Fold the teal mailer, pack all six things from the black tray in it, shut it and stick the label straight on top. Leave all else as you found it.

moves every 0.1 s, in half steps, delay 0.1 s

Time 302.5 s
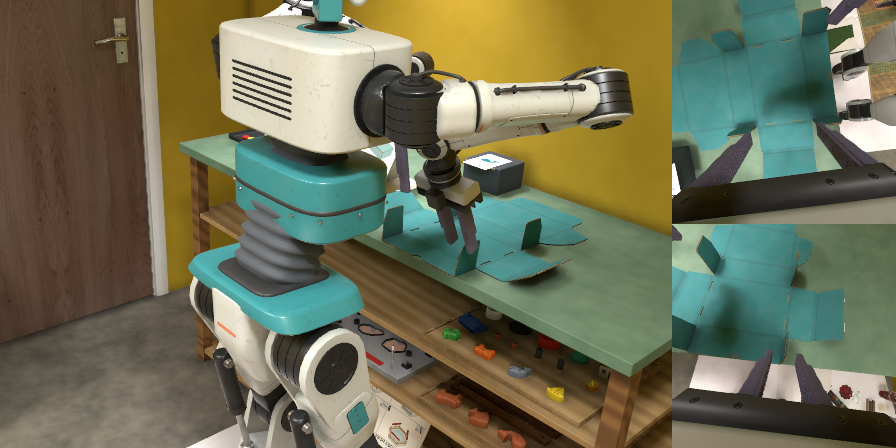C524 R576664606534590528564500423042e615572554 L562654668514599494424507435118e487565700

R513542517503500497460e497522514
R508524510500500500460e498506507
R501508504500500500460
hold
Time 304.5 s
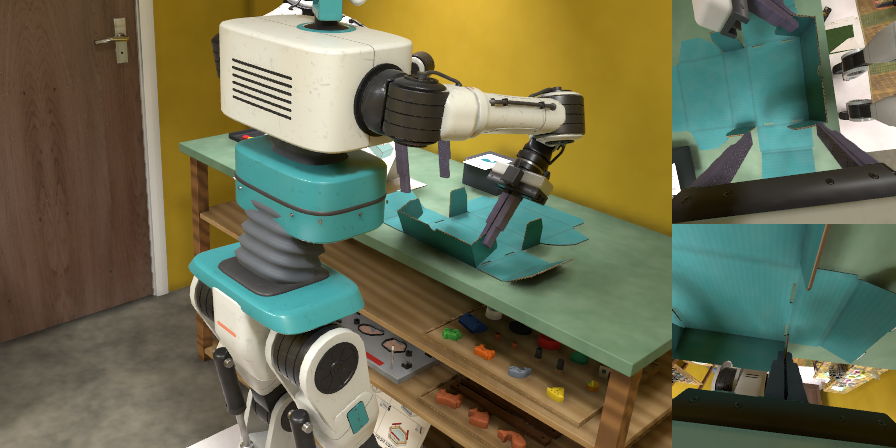C524 R589667618451577459563500423001e605586576 L563654668514599494424507435118e487565700

hold
hold
R499508498500500500500 L501504502
L503514503500502500500
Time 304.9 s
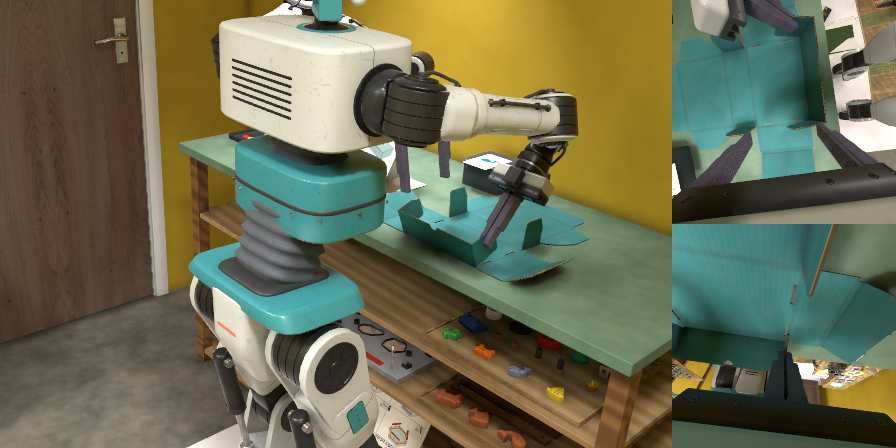C524 R589667618451577458564499423001e603588579 L563654668514599494424507435118e487565700

L508526504502502499500
L507530502
L503526501
L501522502
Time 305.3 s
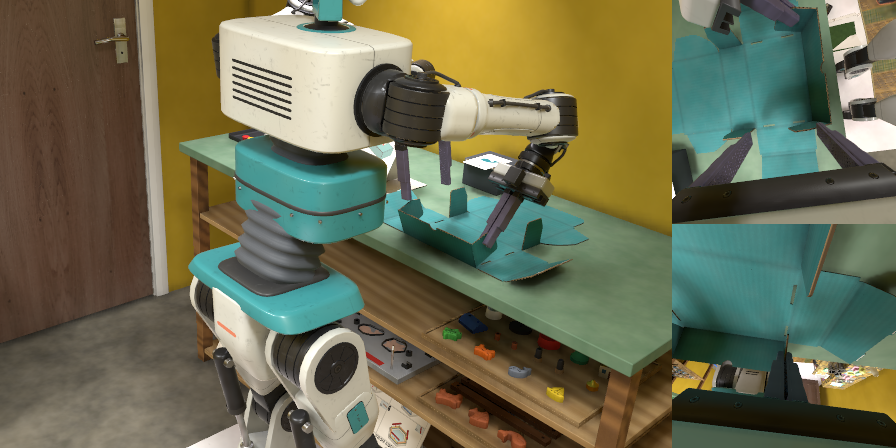C524 R589667618451576458564500423001e603588579 L564659668515599495424508436118e488567700

R499508498500500500526 L500518500
L499510498
L500510500
hold
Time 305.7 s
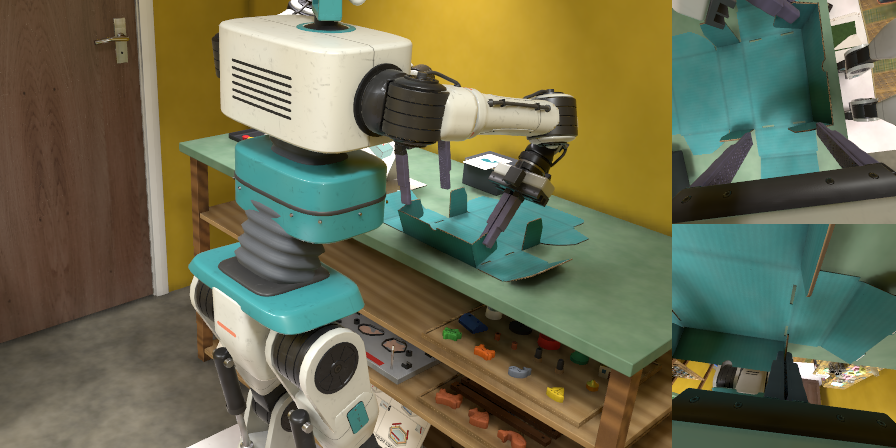C524 R589668618451577459564500423007e603588579 L564661668514599494423507436118e489569700

R499506498
hold
hold
hold
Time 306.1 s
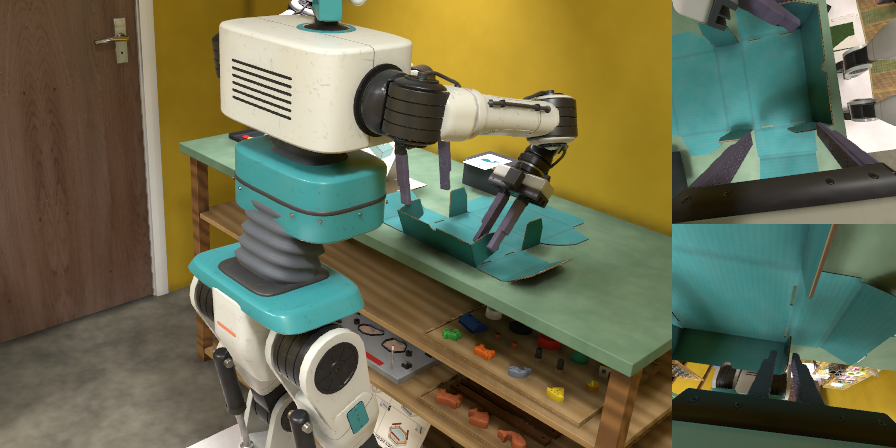C524 R589668618451576459564500423027e603588579 L563661668514599494423506436118e489569700

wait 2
R502498499501500497500 L503508503503500497500
R504484500508500488500 L507504508507500491500
R508468504518500478500 L513502512512500487500
R510454505527500469500 L514500514513500484500
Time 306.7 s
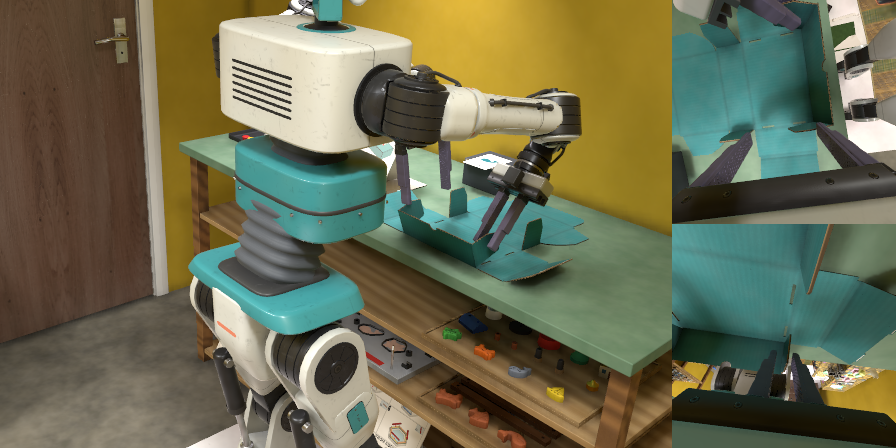C524 R589667618454579460564499423027e605586576 L564661668515599495423509436118e488569700

R513446506531500463514 L514502514513500484500
R530448523532502465500 L512502515514500486500e494492502
R559460544529500468500 L512502515514500486500e496492501
R583480563522500474500 L511504511510500488500e496496501
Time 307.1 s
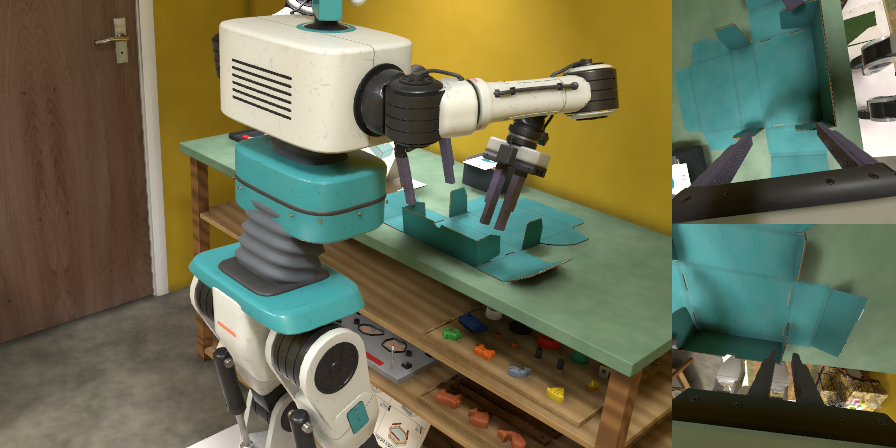C524 R595655621480596483563500423035e613567561 L567659671526597504425522438118e487567700

R598496574516500481500 Le496502501
R602502579513500482500
R600506578513500482500
R573520558511500485500e483518540
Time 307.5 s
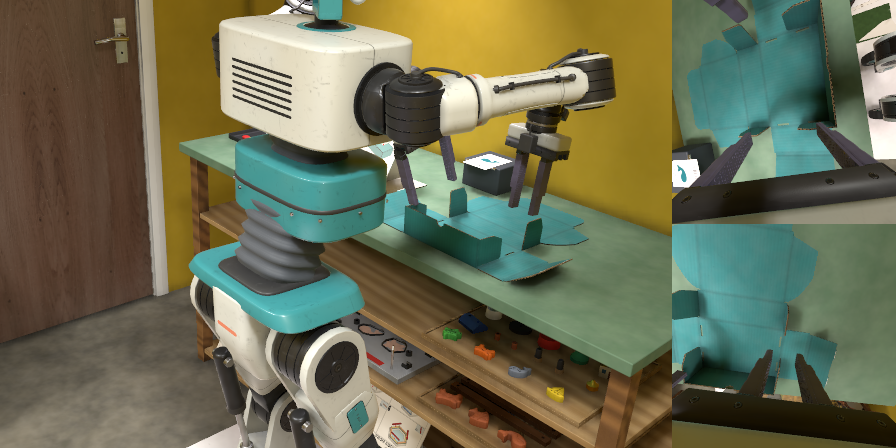C524 R616653638495600495563499422041e609569569 L568659672529595506426526438118e487567700

R539540530e488520524
R516534513503500497500
R504516505
hold
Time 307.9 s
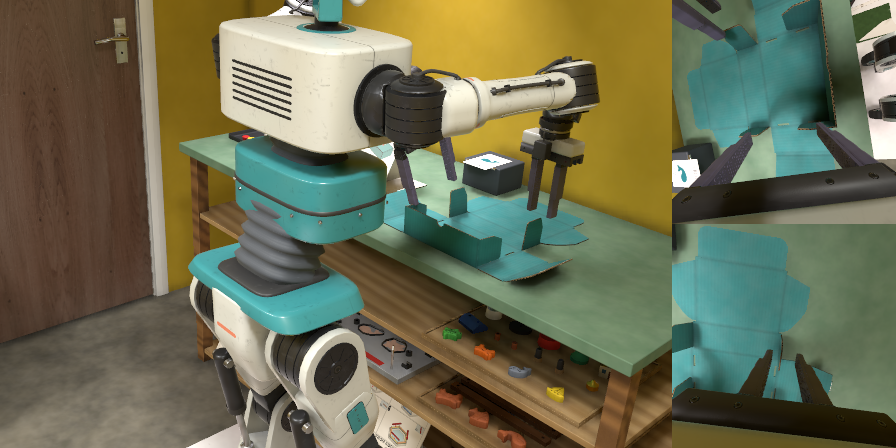C524 R625659644500600499563500422041e608573573 L568659672529595506426527438118e486567700

R500502500
hold
hold
hold
R496526506495498504500
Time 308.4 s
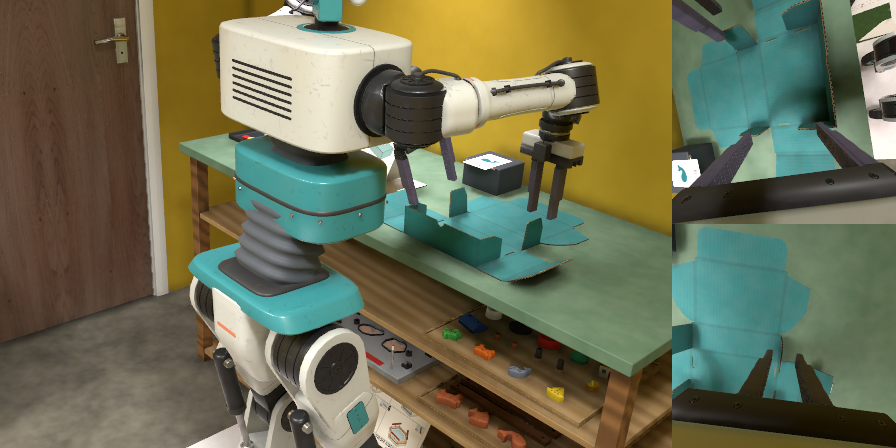C524 R624659644500600499563499422041e608573573 L568659672529595506426527438118e486567700

R493552511493498509500
R492558514
R495548510499500503460
R498528505500500500460
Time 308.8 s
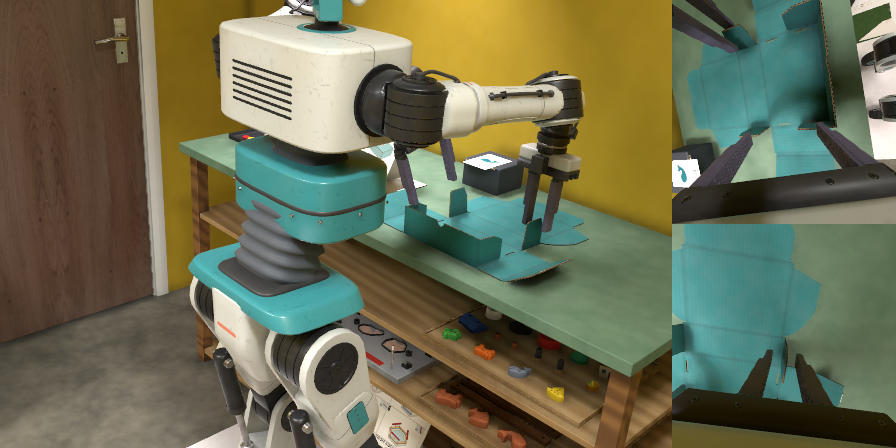C524 R623669646496600496564500423041e604580579 L568659672529595506426527438118e486567700

R499510503499500498460
R500502500499500498464
R500500500
hold
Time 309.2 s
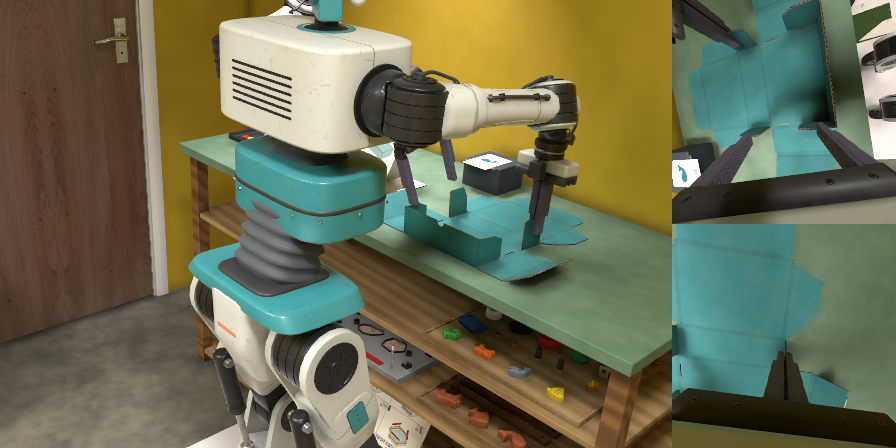C524 R623672646496600495564499423002e603582581 L568659672529595506426527438118e486567700

R500500500502500499500
R497496499511500489500
R495492498519500478500e538456443
R493490494522500474500
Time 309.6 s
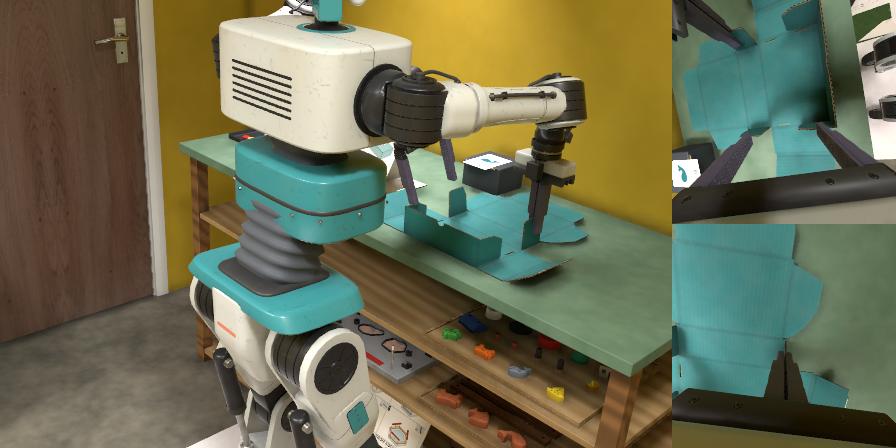C524 R622670646506600503564499423001e607577574 L568659672529595506426527438117e486567700

R493490492526500471500
R491490488531500463500
R488490485534500460500
R485494484534500460500
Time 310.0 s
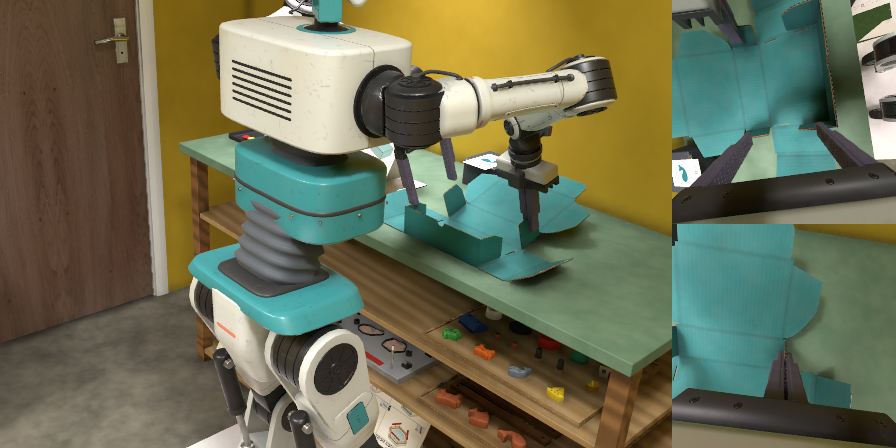C524 R620668644529593522563499422001e611570565 L568659672529595506426527438117e486567700

R483496483534500460500
R480500482535498457500
R478500482537498456500e506586487 Le501504502
R479502484536498459500e497614482
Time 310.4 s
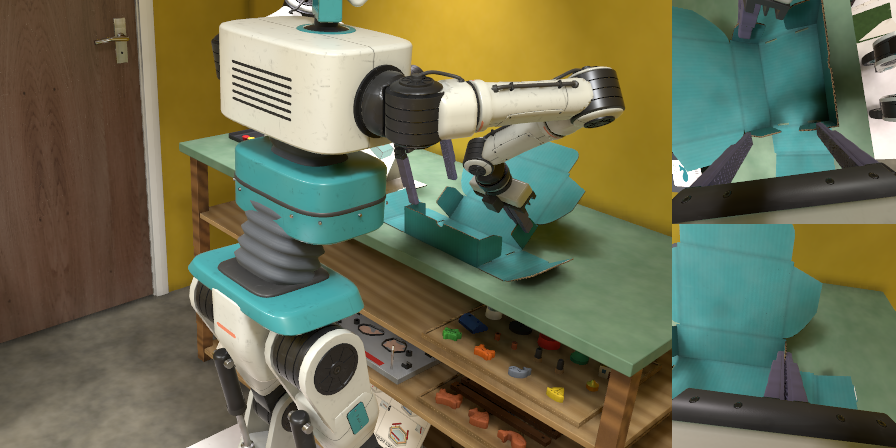C524 R615666640559565547563499422001e614578559 L568659672529595506426527438117e486567700

R480504486533498462500e490616480 Le504498500
R486504490522498474500e488580485
hold
hold
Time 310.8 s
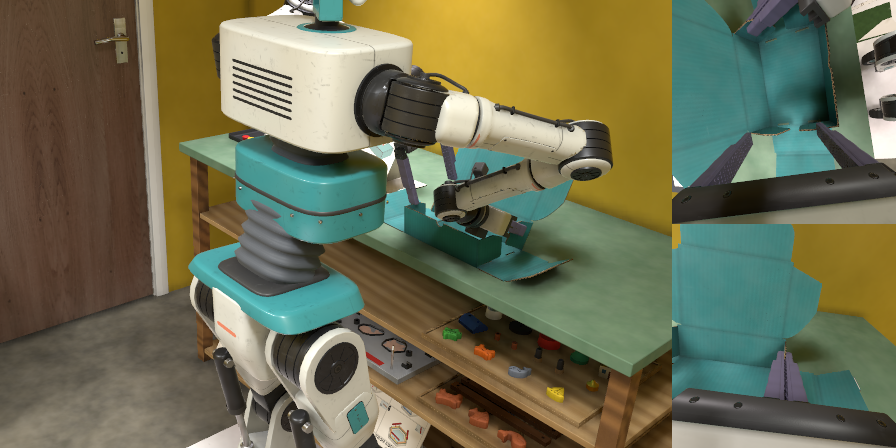C524 R613666637570544557563500422001e612594556 L568659672529595506426527439117e487567700

L499518503493500509497
L499526503485500518500
L499526503487500518500
L498522501490500514500
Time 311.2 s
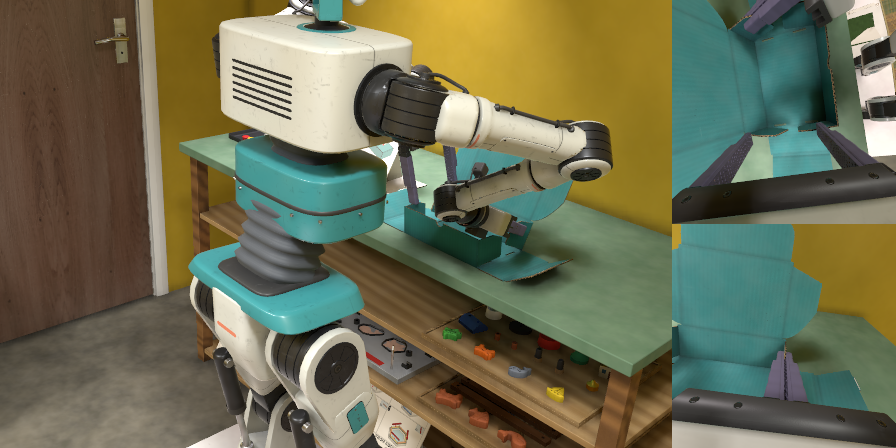C524 R613666637569544557563500422001e612594556 L568661672519598498424513437114e490569699

L496520501492500512500
R499502503500500500526 L496518501493500509500
L498514501
hold
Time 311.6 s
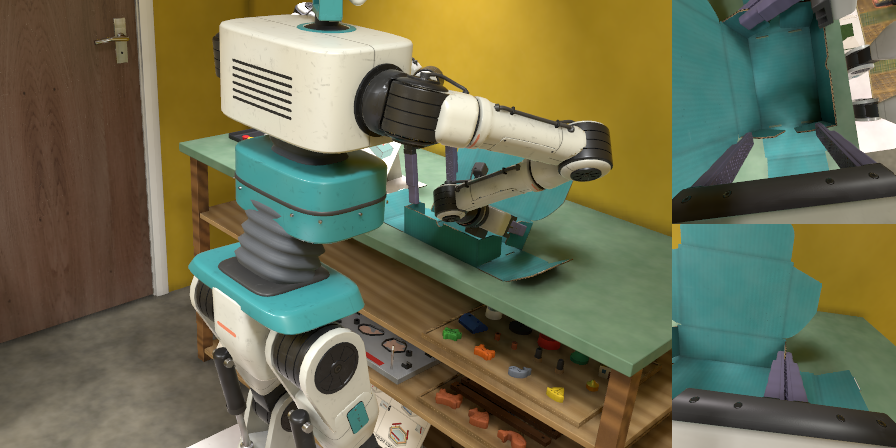C524 R613666637570544556563500422001e612595556 L568662672512599491423504436114e492571698

hold
hold
hold
hold
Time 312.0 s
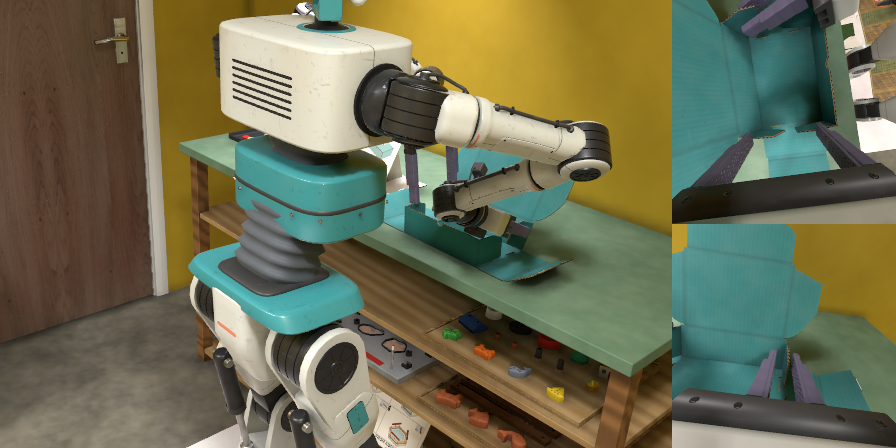C524 R612666638569544557563501423027e612595556 L569663672512599492423505436115e492571698

hold
R499498496 L495512498500500500492
R483482483e503508480 L492512496
R467462468497500503472e506506466 L489512493501500502485
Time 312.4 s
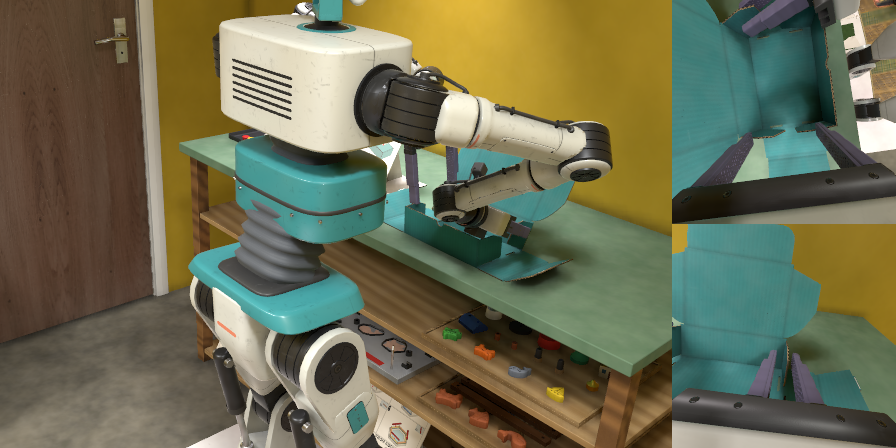C524 R612666637569544557563500422027e612595556 L569663672513599492423505436115e492571698

R467452452489498515500e517472449 L486512492
R480450446481496529500e525432431 L486512492501500502478
R497456441473494542500e523406402 L487512494499500503500
R507464440468492551500e512396384 L488512492498500505493
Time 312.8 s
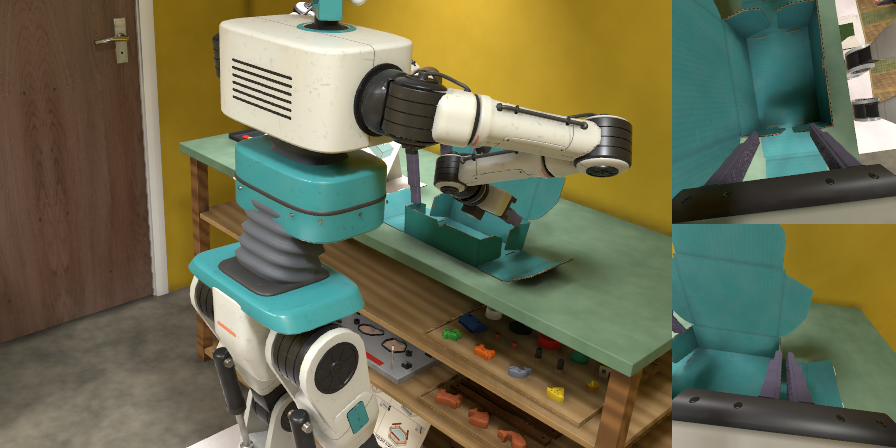C524 R606656626560560553565502424000e615589545 L567663671513599492423505436092e492571699

R511474443468492552500 L486514492496500506500
R514484446468492552500 L489514493496500506492
R529506440474492555500
R548526433481494556500 L494512496499502503492
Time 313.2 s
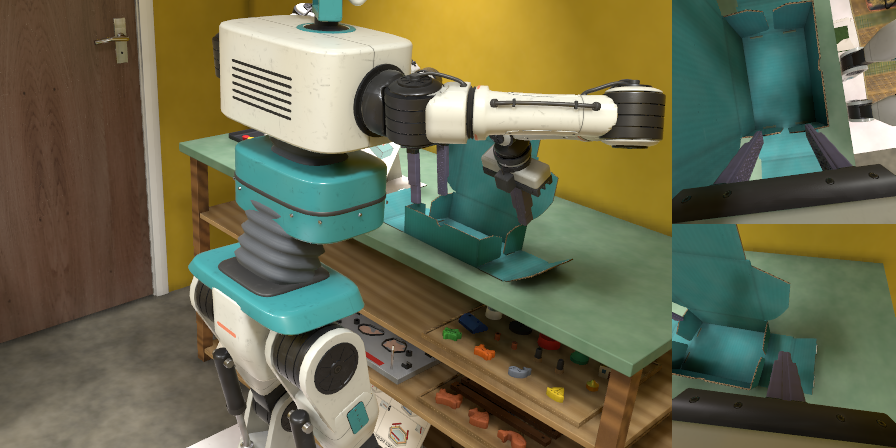C524 R610652611523590536567512427000e614569517 L566663670510599490423501436077e492571699

R565548435487496556500
R573560443488494554500 L497510499501500502493
R560556456490494542500
R542544469494496530500
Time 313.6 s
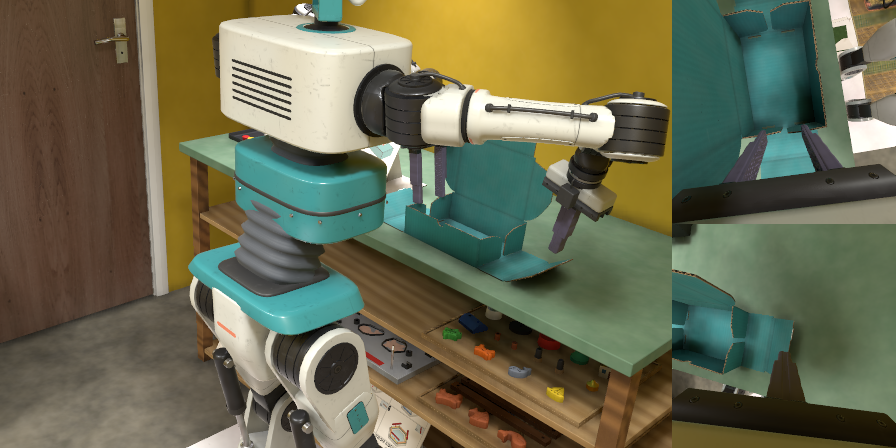C524 R623662599489595528562529427000e612572511 L566664670509599490423501436063e492572699

R522526483497498516500
hold
hold
R490524508
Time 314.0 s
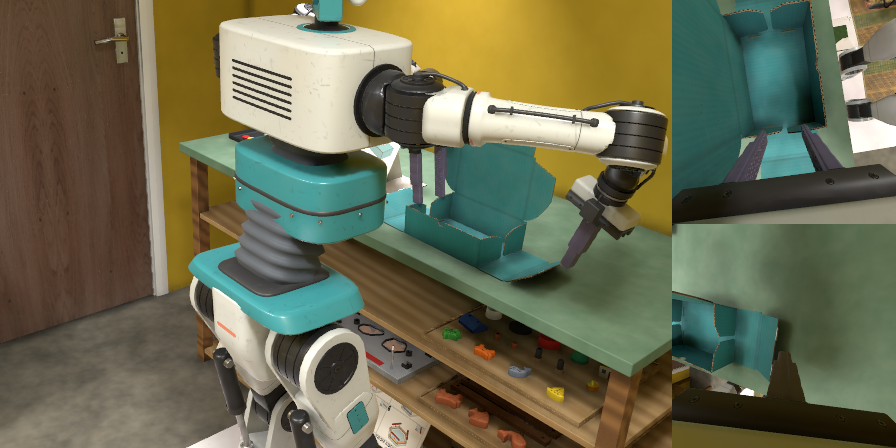C524 R627666596479594527560534427000e613576514 L566664670509599490423501436063e492572699

R483548517498502501500e507508525
R475552524
R476538528499500498500
R476506528493500494500
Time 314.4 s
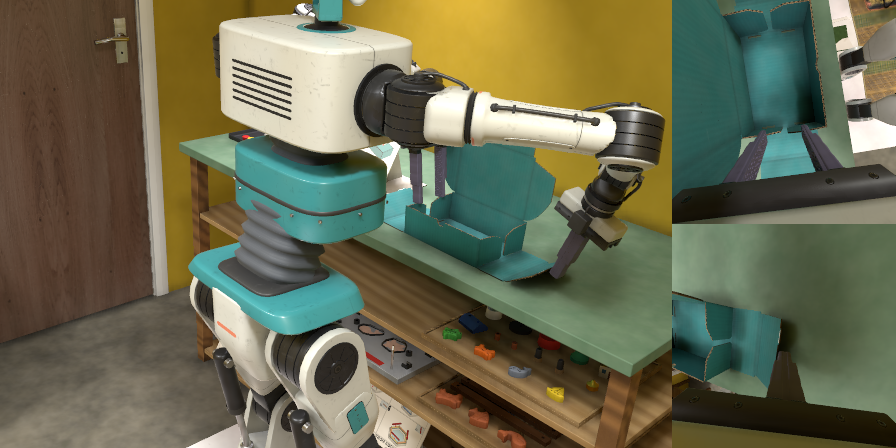C524 R623675600478594526559534427000e615577518 L566664670509599490423501436063e492572699

R479472529487500488500
R478462532478500482500
R473468531473500480522
R470468535478500482500
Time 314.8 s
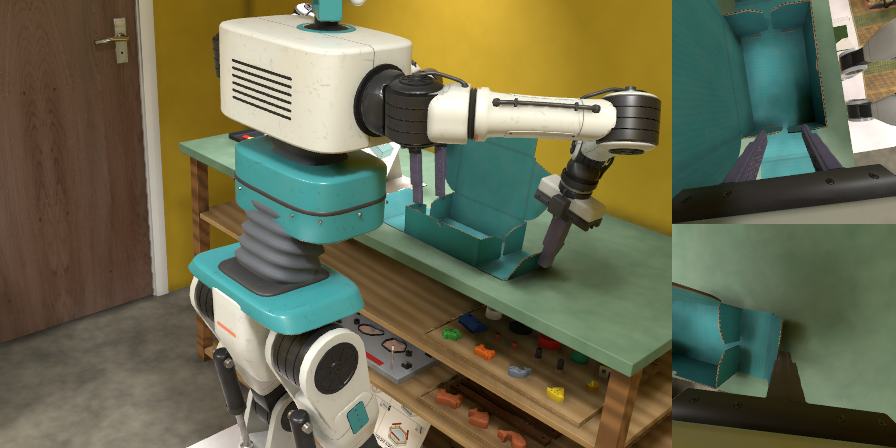C524 R617669607490599512562515423000e617572531 L566663670509599490423501436063e492572698

R469466537485500489540
R468462540493500494540e497470548
R465462543499500498540e495470543
R461474549500500500500e494484547
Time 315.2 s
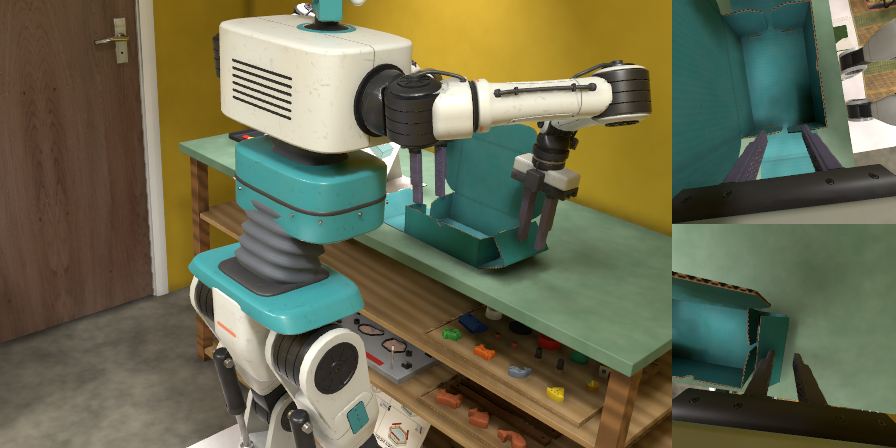C524 R610661615496600505563506422051e616565542 L566663670509599490423501436063e492572698

R456492555
R456508555
R459520550503500497486
R468536535515500482500
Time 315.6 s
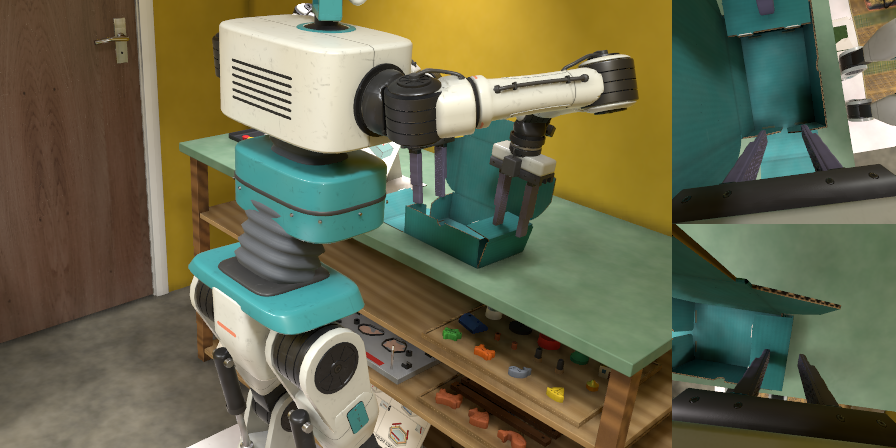C524 R602661625497600505563506422051e615565551 L566663670509599490423501436063e492571698

R477550517525500465474
R485552499523502453500
R493550488515504449470
R499542481510500453500e489544545
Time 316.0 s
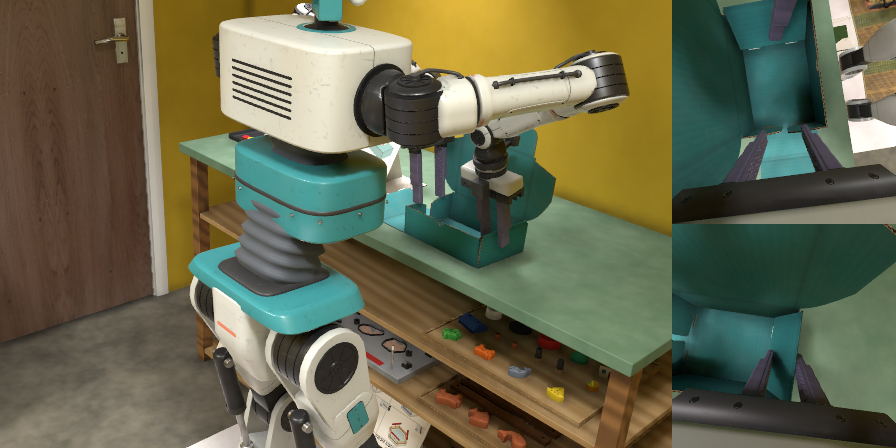C524 R598671628526595519562499422028e613566558 L566663670509599490423501436063e492572699

R496540478504496464475e490558536 L497510499
R499532481498498477500
hold
hold
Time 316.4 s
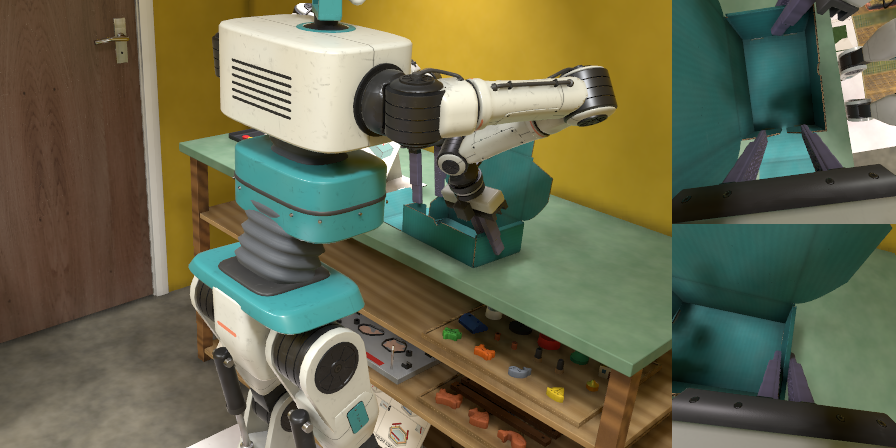C524 R598674626545586526562491422011e612574564 L565663670509599490423501436063e492571699

hold
hold
L498482501
L502456495499500503460e499472498
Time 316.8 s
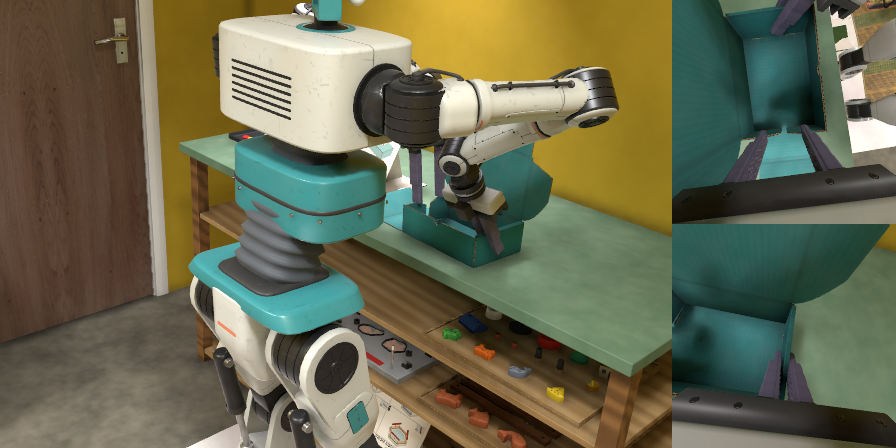C524 R598674626544586527562493422010e612574563 L565663670509599490423500436063e492571699

L529446470500500500460e530466482
L557456440501500502460
L571474422501500502500
L577488414
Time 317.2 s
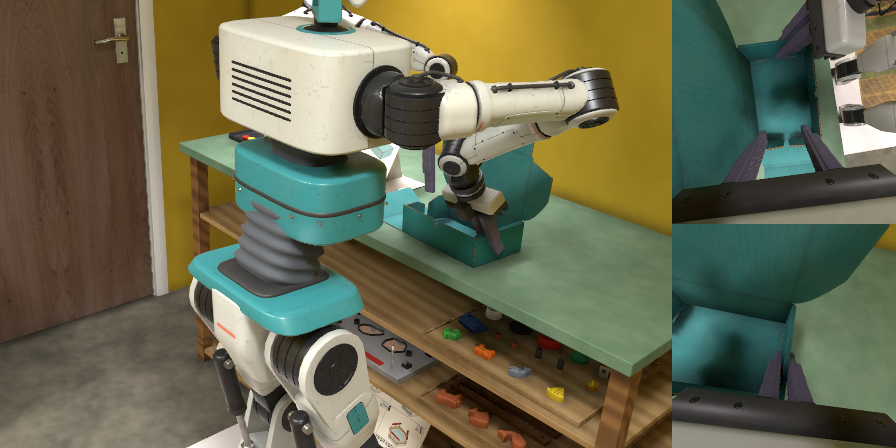C524 R598674626544586527562493422010e612574563 L575653658508599490423500436042e503566692

L578498413502500499460e586504434
L582504416503500501478e588506420
L580512417e581516414
L576516423e568524415
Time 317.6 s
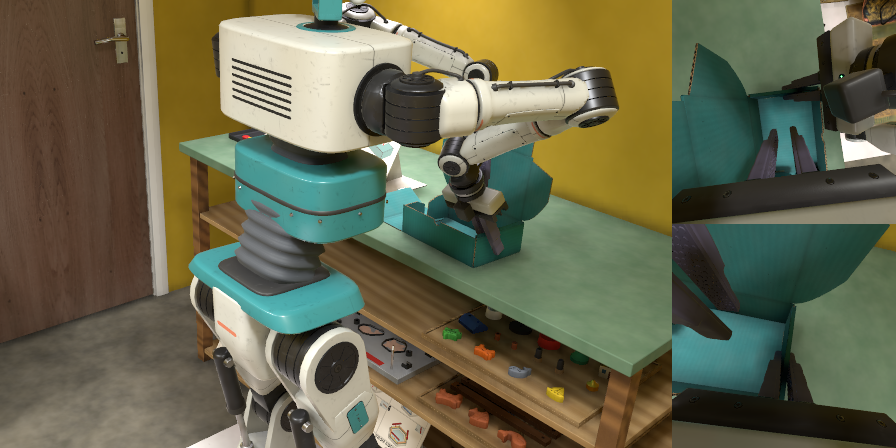C524 R598674626544586527562493422010e612574563 L592653639506599492423499436023e522569675

L562514436501500497500
L543512454
L522508479
L507504495
